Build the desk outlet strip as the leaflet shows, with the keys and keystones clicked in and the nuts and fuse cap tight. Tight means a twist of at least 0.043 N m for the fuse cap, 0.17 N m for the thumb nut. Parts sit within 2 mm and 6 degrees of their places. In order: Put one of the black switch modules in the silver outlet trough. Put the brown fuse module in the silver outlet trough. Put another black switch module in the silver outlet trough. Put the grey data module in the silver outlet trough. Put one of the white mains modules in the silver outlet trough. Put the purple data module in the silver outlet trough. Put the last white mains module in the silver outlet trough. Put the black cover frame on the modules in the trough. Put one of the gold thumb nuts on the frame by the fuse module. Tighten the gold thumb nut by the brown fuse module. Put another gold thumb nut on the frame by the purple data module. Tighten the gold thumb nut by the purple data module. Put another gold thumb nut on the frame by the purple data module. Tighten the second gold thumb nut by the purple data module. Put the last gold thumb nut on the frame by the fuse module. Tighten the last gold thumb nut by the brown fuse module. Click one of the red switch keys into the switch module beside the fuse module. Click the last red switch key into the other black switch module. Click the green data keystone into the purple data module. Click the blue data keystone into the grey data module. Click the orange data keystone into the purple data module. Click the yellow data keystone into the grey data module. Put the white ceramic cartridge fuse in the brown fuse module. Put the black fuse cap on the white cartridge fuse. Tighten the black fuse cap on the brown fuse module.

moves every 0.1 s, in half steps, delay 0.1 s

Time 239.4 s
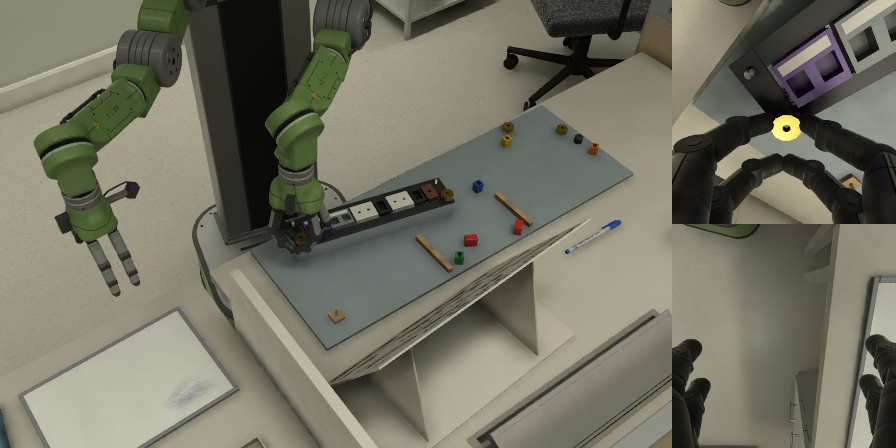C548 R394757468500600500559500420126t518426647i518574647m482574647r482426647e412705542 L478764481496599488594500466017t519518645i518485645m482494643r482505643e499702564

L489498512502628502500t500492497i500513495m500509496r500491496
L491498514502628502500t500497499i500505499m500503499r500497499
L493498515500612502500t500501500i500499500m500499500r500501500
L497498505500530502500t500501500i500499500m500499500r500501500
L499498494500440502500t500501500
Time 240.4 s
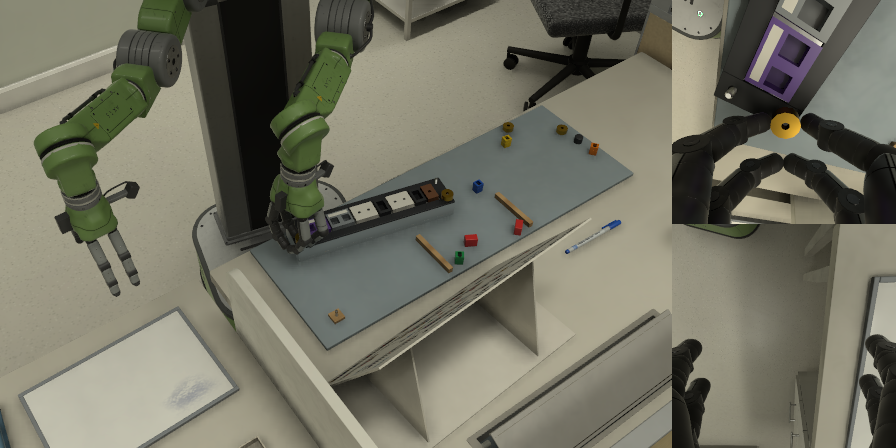C548 R394757468500600500559500420126t518426647i518574647m482574647r482426647e412705543 L477764482492599490582500443022t519520645i518482646m482492644r482507644e500702563

L515500499498392500500t500492497i500513495m500509496r500490496
L503498503500472500500t500486495i500520492m500518492r500482491
L493498505500562500500i500518493r500485493
L488498506500614500500
L488498510500626500500m500513494
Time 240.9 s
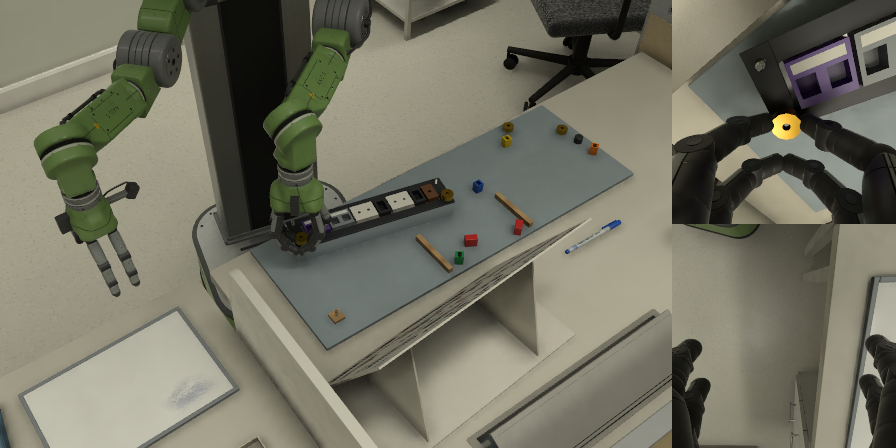C548 R394758468500600500559500420126t518426647i518574647m482574647r482426647e412705543 L478764481497599487597500475017t519518645i518485645m482494643r482505644e499702564

L489498512500626500500
L491498514502626500500t499492498i500514495m500510496r500490496
L492498517502626500500t500497499i500505498m500504498r500496498
L496498518500616502500t500501500i500499500m500499500r500501500
L497498512500576502500i500498500m500499500
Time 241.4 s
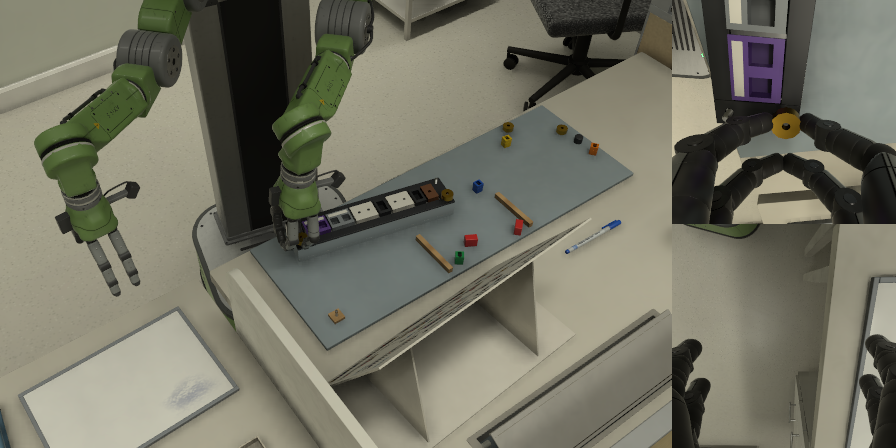C548 R394757468500600500560500420126t518426647i518574647m482574647r482426647e412705542 L475764484487599498521501402018t519518646i518484646m482494644r482506644e500703561

Lt500501500m500499500r500501500
hold
L502498502500500500500
hold
L502498502500496500500
L502498498500474500500
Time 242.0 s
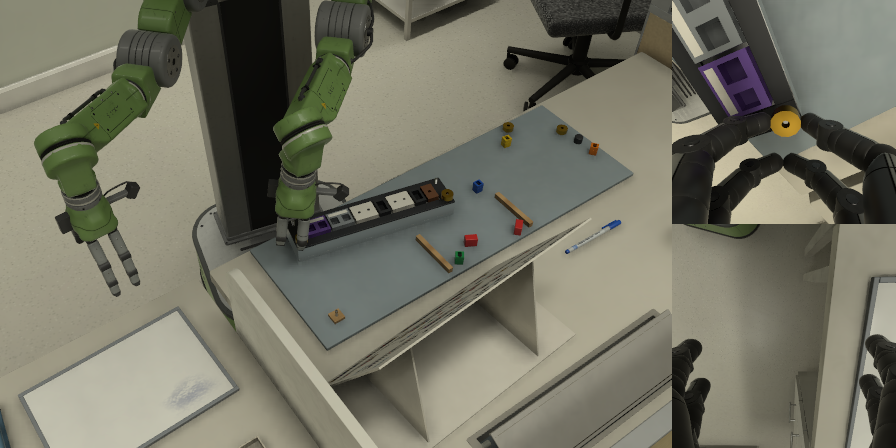C548 R394757468500600500559500420126t518426647i518574647m482574647r482426647e412705543 L475764485487599501498501400022t519520646i518482646m482492644r482507645e500703560

L503498495498446500500
L506498491498414500500
L507498489498390500500t500499500e501502515
L508498490500378502500e499502512
L512498490500374502500
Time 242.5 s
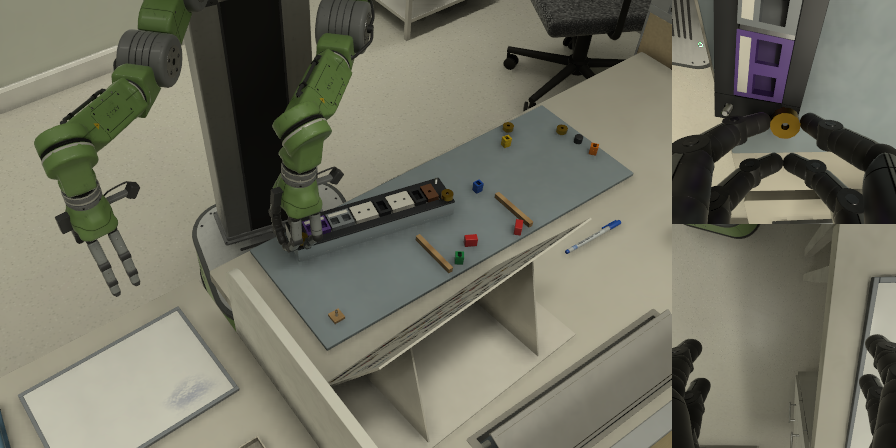C548 R394757468500600500559500420126t518426647i518574647m482574647r482426647e412705542 L476764482490599492560500420022t519520646i518482646m482492644r482507645e500703562

L516498493500374500500
L517500498500378498500t499499501i500501501m500492502r500508502
L515498499498398500500t499501501i500499501m500496502r500504502
L510498500498432500500t500496499i500507498m500504499r500495499
L500500502500508500500t500491496i500515494m500515494r500485494
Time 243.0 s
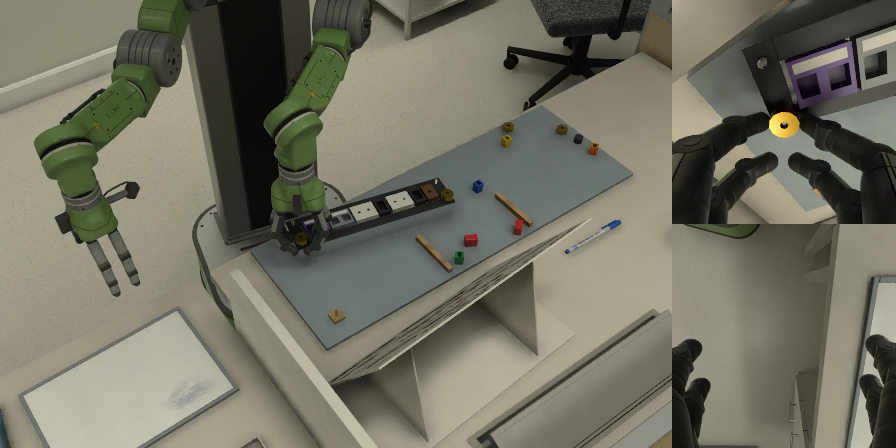C548 R394757468500600500559500420126t518426647i518574647m482574647r482426647e412705542 L480764481502599486599500512021t518519646i518482647m482488646r482511646e499701564

L489498502500580500500t500487495i500520492m500520492r500480491
L487498505500618500500i500518493m500514494r500486493
L486498509500626500500i500517493r500487494
L487498513500626500500t500491497i500515494m500511495r500488495
L490498516500628502500t500493498i500511497m500507497r500492497
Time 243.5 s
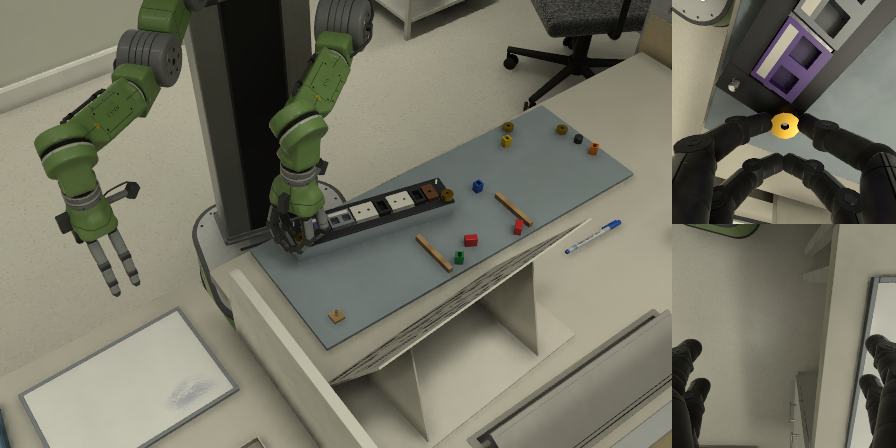C548 R394757468500600500559500420126t518426647i518574647m482574647r482426647e412705543 L476764482491599490571500429017t519517646i518484646m482494644r482505644e500703563

L494498517500628502500t500498499i500503499m500503499r500497499
L496498516500610500500t500500499i500499500m500499500r500500499
L499498506500526500500t500501500i500499500r500501500
L503498495500436500500t500501500i500498500m500498500r500502500
L508500490500386500500t500502500r500502500
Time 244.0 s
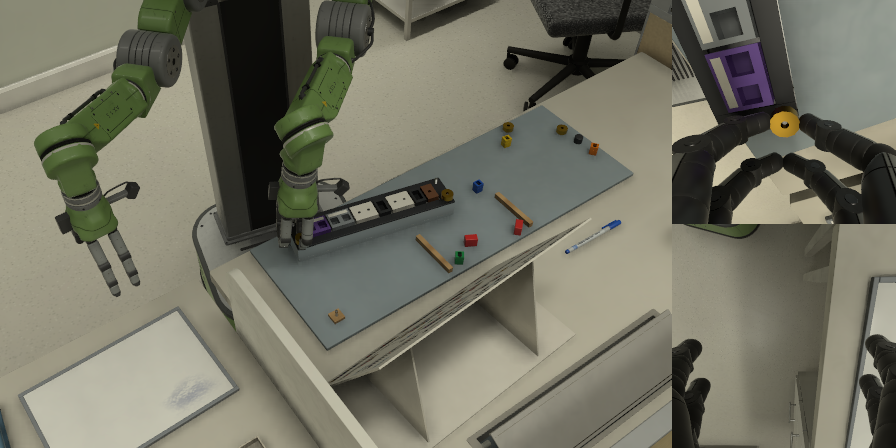C548 R394758468500600500559500420126t518426647i518574647m482574647r482426647e412705543 L475764484487599496531500405021t519519646i518482646m482492645r482507645e500703562

L511498488500374500500
L512498490500372500500i500499499
L514498493500374500500t500499501i500502500m500493502r500507502
L517500498500374500500t500497501i500504501
L514500501498390500500i500503501
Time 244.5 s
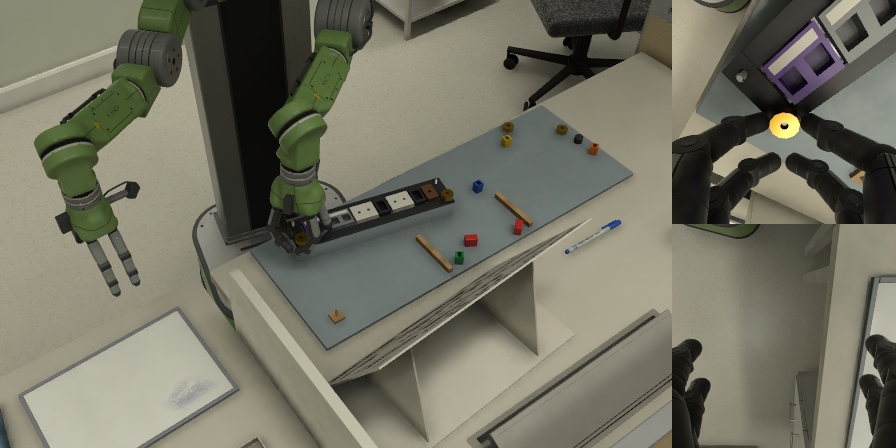C548 R394758468500600500559500420126t518426647i518574647m482574647r482426647e412705542 L479764481498599487599500486022t519519647i518481647m482487646r482513646e499701564

L504498501498472500500t500499499i500502499m500502499r500498499
L493498503500564500500t500494497i500509496m500511496r500489496
L487498505500616500500t500489495i500516493m500518493r500482493
L486498509500626500500t500488495i500518492m500518492r500482492
L487498511500626500500t500488496i500519492
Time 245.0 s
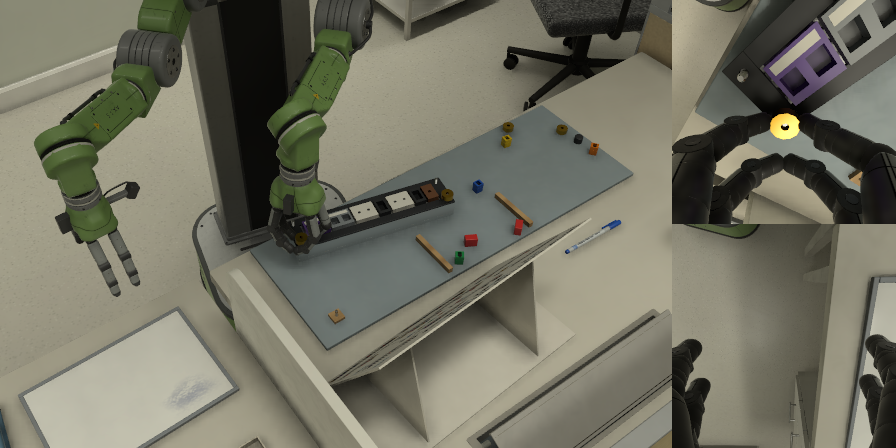C548 R394758468500600500559500420126t518426647i518574647m482574647r482426647e412705543 L477764481494599488590500456018t519517646i518483646m482494643r482506644e499702564

L491498514500626500500t500491497i500514495m500510496r500490496
L492496517500628500500t500497499i500504499m500503499r500497499
L496498516500610500500t500501500i500499500m500499500r500501500
L501498506500528502500t500501500i500498500m500498500r500501500
L503498495500436502500t500502500i500498500r500502500
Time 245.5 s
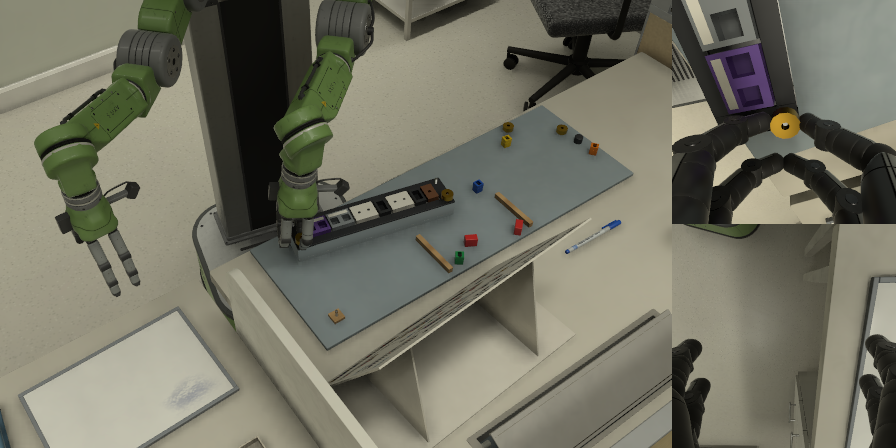C548 R394757468500600500560500420126t518426647i518574647m482574647r482426647e412705543 L475764484487599499510500400021t519518646i518482646m482493644r482507644e500703561

L507498489500384500500
L509498488500374500500e498498510
L512500490500374500500i500501500m500498500r500502500e496500507
L516500493500374500500t500499501i500502501m500492503r500507503
L517498498500374500500t500497501i500504501
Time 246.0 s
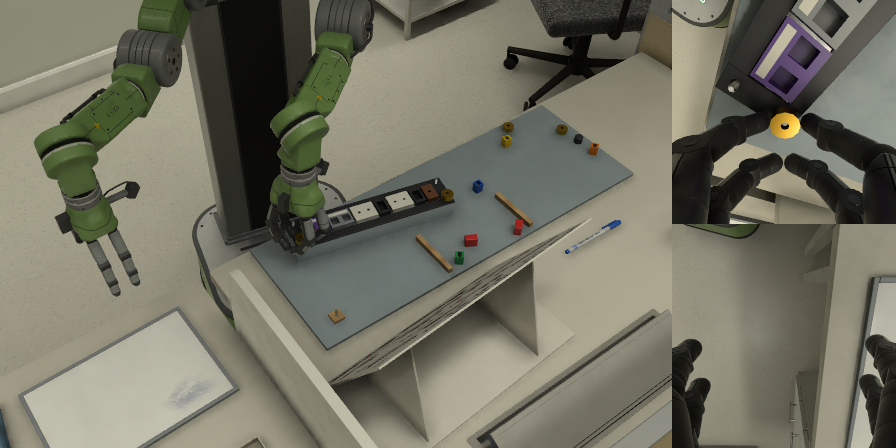C548 R394757468500600500559500420126t518426647i518574647m482574647r482426647e412705543 L477764481494599488589500455023t519520646i518481646m482491644r482509644e500703563

L516498502500390500500t500496500i500503500r500506502
L504498501498472500500t500498499i500505498m500503499r500497499
L491500502500564500500t499494497i500513495m500512496r500488495
L487500505500614500500t499490495i500519492m500518492r500482492
L486498507500626500500t499488495i500519492m500516493r500484493
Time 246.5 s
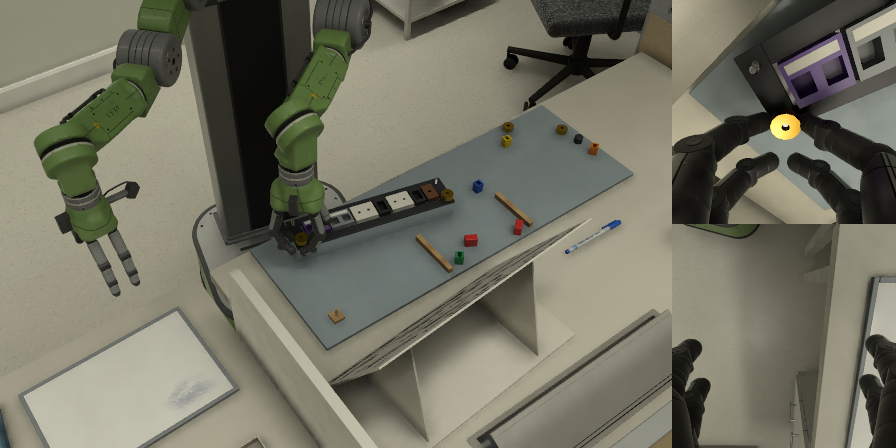C548 R394757468500600500559500420126t518426647i518574647m482574647r482426647e412705543 L478764481496599488594500467019t518518646i518483647m482493644r482506643e499702564

L487498511500628500500i500519492
L489496514500628502500t500491497i500515494m500509496r500491496
L492496517500626502500t500497499i500505498m500503499r500497499
L495498515500618502500t500501500i500499500m500499500r500501500
L497498512500578500500t500501500i500498500m500499500r500502500
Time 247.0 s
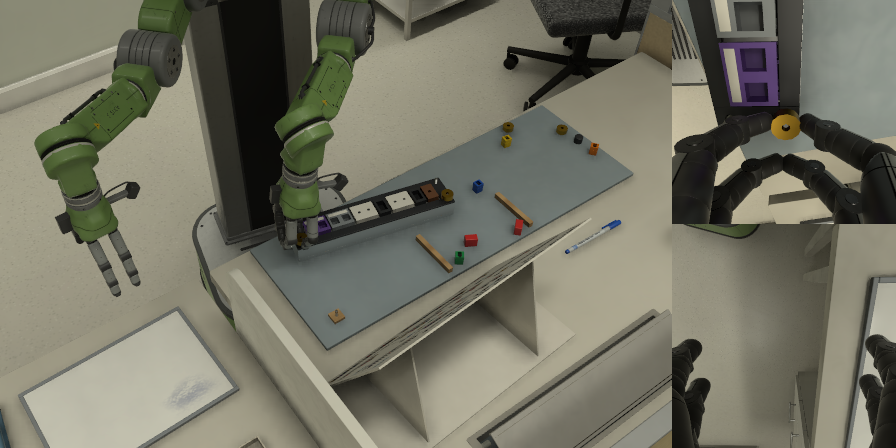C548 R394757468500600500560500420126t518426647i518574647m482574647r482426647e412705542 L475764484486599499513500401020t519519646i518483647m482493644r482506644e500704561

Lt500502500i500498500m500498500r500502500
L499498504
L502498502500500500500
L502498502
L502500502500496500500t500499500m500493501r500508501
L500498498500474500500m500491502r500510502
